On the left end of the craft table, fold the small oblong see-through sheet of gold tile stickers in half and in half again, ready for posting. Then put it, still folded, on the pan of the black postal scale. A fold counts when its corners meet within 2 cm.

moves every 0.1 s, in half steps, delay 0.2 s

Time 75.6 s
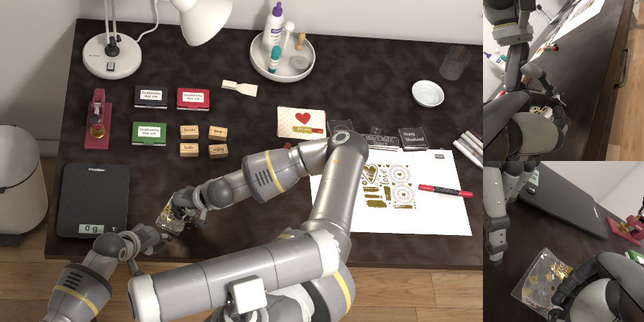C555 R511897470497600500414497551004t513531603i518547605m503548604r489544602l476546592e601814468 L493895444509599510434514426000t527434579i524408602m504466554r492468550l482468546e442853352

R500506500501500504500
hold
hold
R501506502493502487500
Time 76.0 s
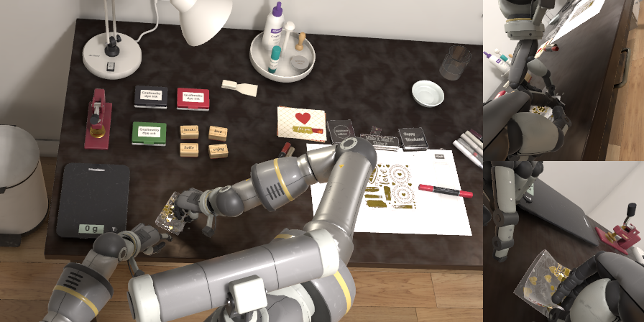C555 R511897470492600503414491551004t512531603i518548605m503549605r489544602l476546592e603815468 L493895444509599510434514426000t527434579i524408602m504466554r492468550l482468546e442853352

R503504501484502474500t501498501i500501500m500501500r500503501l500503500
R502504499482500472500t500494501i500504500m500504500r500508501l500506500e464476517
R504502499484500474500t500496501m500503501l500506500
R504502499486500473500t500494501i500507501m500507501r500508500l500508500
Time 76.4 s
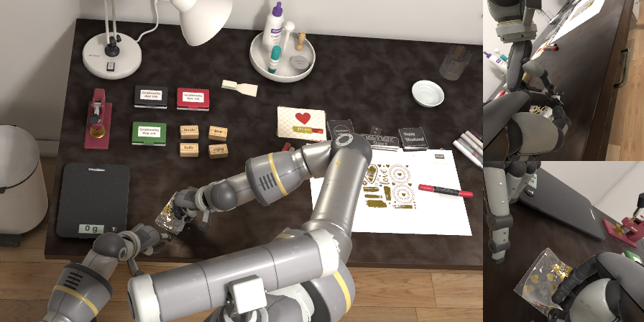C555 R512897470505600494415508552007t513529604i518549605m503550604r489548602l476549592e598812470 L493895444509599510434514426000t527434579i524408602m504466554r492468550l482468546e442853352

R502502499485500476500t500498500i500505501m500504501r500503499l500505500
R502502499484500474500t500495500i500508501m500508501r500505499l500506500
R500502500484498472500t500496500i500508501m500508501r500504500l500505500
R498502501483498470500i500508500m500507500
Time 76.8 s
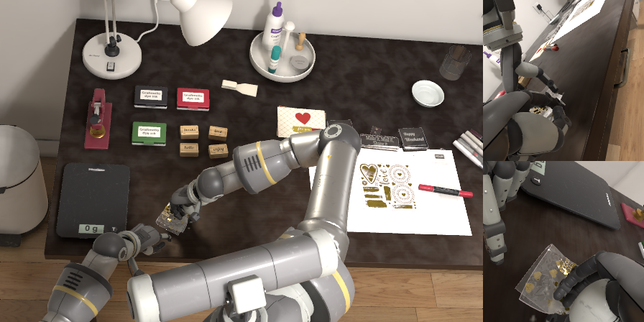C555 R512896470524596483418529550017t512524604i518554605m503555605r489555602l476556592e590808472 L493895444509599510434514426000t527434579i524408602m504466554r492468550l482468546e442853352

R497504503484500472500i500507501
R498504501490500482500m500505501
R500504500
hold
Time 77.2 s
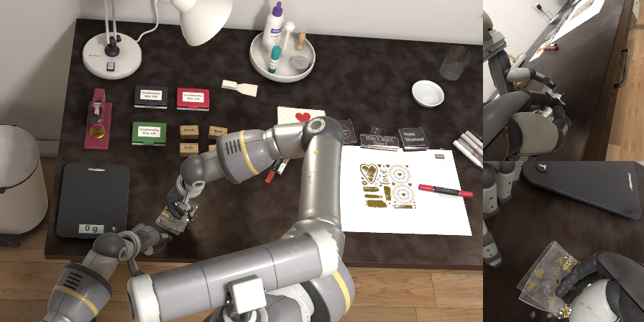C555 R512895470540588474425548545023t512521605i517557605m503558604r489558602l476560592e581807474 L493895444509599510434514426000t527434579i524408602m504466554r492468550l482468546e442853352

hold
R497508503491500486500t500502500i501502501m500502501r500498500l501498500
R494508506484500474500t500504500i500497501m500497501r500497500l501496500e444496505
R493510505485500476500t500504500i500496500m500497501r500496500l500496500e446498502
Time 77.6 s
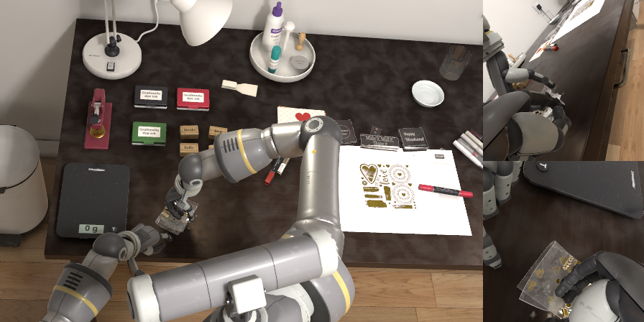C555 R512895470546584470428554543022t512522605i518557605m504557604r489557602l477559592e579807474 L493895444509599510434514426000t527434579i524408602m504466554r492468550l482468546e442853352

R496510501490500482500t500505500i500496500m500497501r500496500l500495500
R502510499i500496500m500497501r500496500l500496500
R500510500t500503499i500498500m500502501r500494500l500494500
R502510499500500500500t500503499i500497500m500502501r500494500l500494500
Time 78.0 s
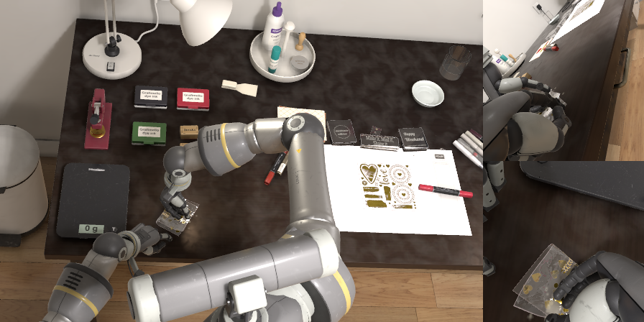C555 R510896471553577466434563540010t513527605i518551605m504549604r489552602l477553592e571806475 L493895444509599510434514426000t527434579i524408602m504466554r492468550l482468546e442853352

R504508499502500506500t500503499m500503501r500495500
R506508498510500516500
R508506497516500526500
R509506497517500530500r500499500l500499500
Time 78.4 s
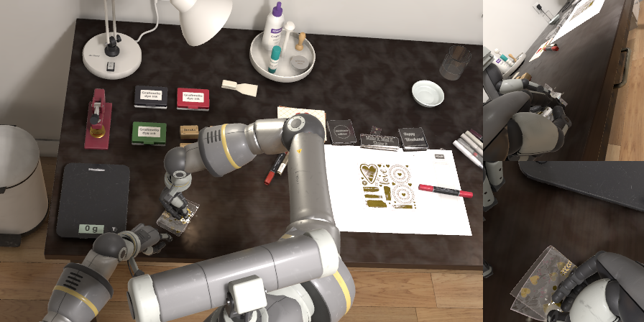C555 R510896471548582469430557542005t513530604i517548605m504547603r489546602l477548592e574806475 L493895444509599510434514426000t527434579i524408602m504466554r492468550l482468546e442853352

R509506495517500530500i500501500e563520493
R507506495517500530500
R508506497518500532500m500502501
R508504497520502531500
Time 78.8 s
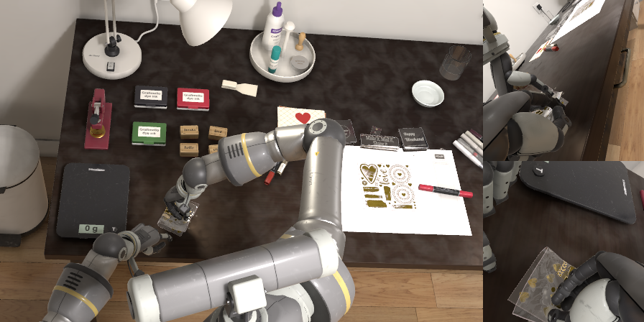C555 R511897470528594481419534548004t513530603i517546604m504548604r489545602l477547592e587809473 L493895444509599510434514426000t527434579i524408602m504466554r492468550l482468546e442853352

R509506495520502531500
R507508495518500532500
R508508497518500532500
R506506498516500528500
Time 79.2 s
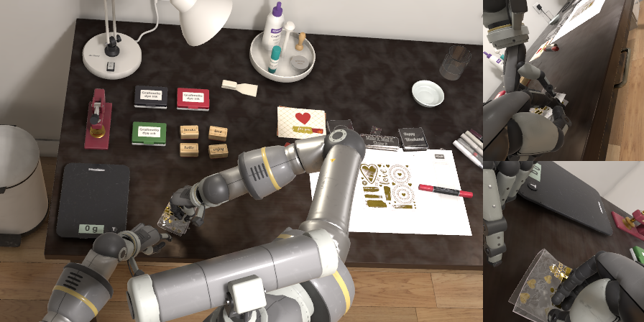C555 R511897470501600497414503552005t513530603i517546604m504549604r489545602l477547592e598813470 L493895444509599510434514426000t527434579i524408602m504466554r492468550l482468546e442853352

R505508496512500523500
R502508499507500514500
R502508499
hold
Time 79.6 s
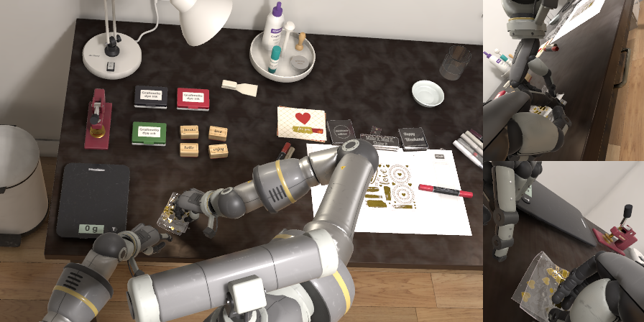C555 R512897470488599505415487551005t512532603i517548605m504550605r489545602l477547592e604817467 L493895444509599510434514426000t527434579i524408602m504466554r492468550l482468546e442853352

hold
R498508505499508498500t501501501i500499500
R493506511499518496500t501503500i500498500m500499500
R495506515499526498500
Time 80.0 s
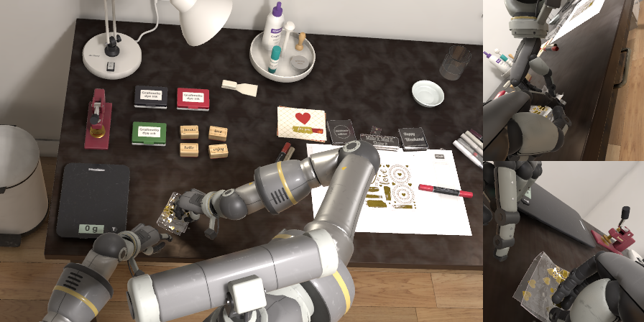C555 R511897470488599505416487553004t513533603i517548605m504551605r489545602l477547592e604817467 L493895444509599510434514426000t527434579i524408602m504466554r492468550l482468546e442853352

R497506516500532500500r500499500l500499500
R500506517500534500500t499499501e477506508
R500506517500534500500t499498501
R500506517500534500500t499497501r500499500l500499500
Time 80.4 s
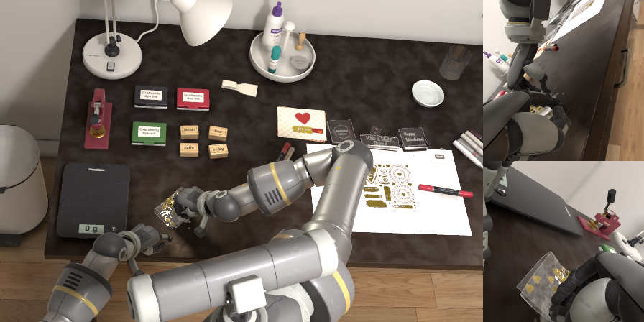C555 R511897474490599507432488573001t514535603i517547605m504550605r489545602l477546592e600818468 L493895444509599510434514426000t527434579i524408602m504466554r492468550l482468546e442853352

R502506516499532498500
R503506514499526498500t499497501
R501506510500520500500i500501500
R501508508496512499500t499496501i500502500m500501500r500502500l500502500
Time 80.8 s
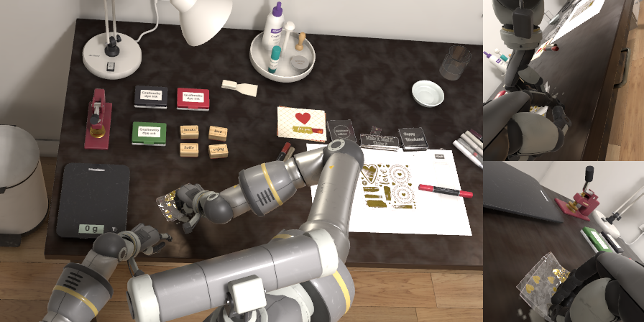C555 R510897477492599509449488585001t514534603i517547605m504550605r489544602l477546592e596820469 L493895444509599510434514426000t527434579i524408602m504466554r492468550l482468546e442853352

R499508509490504497500t499495501i500503500r500505500l500505500
R497508510492500496500t499491501i500507500m500505500r501507499l500508500
R498510507495500498500t499494501i500503500m500502500r500506500l500505500
R498510507t498491501i500505500m500504500r500507500l500506500
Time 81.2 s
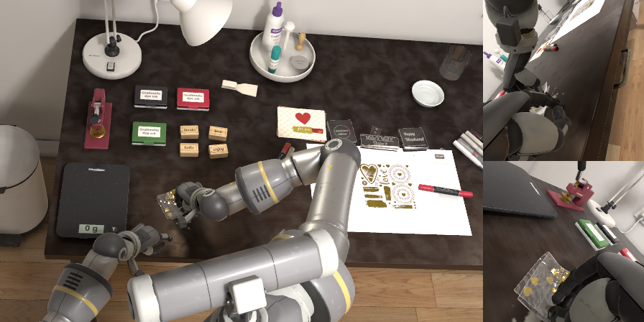C555 R510897478493600504452493587009t514530603i517551605m504552605r490549602l477552592e595820470 L493895444509599510434514426000t527434579i524408602m504466554r492468550l482468546e442853352

R498510507497500499500i500502501m500502501
R498510507t498488501i500505500m500505500r500506500l500507500
R500510506499500498500i500502500m500502500r500503500l500503500
R500510506499500498500t499488501i500505500m500505500r500505500l500505500
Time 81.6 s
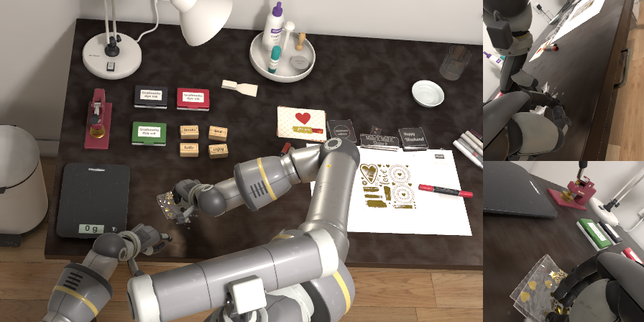C555 R509897480494600503452495587017t513525604i517555605m504555605r489555602l477557592e594820470 L493895444509599510434514426000t527434579i524408602m504466554r492468550l482468546e442853352

Ri500502500m500503500r500502500l500502500
R501510504499500498500t498487501i500505500m500507501r500505500l500505500
R499510504i500503500r500502500l500502500
R499510504499500498500t498485500i500505500m500508500r500505500l500505500
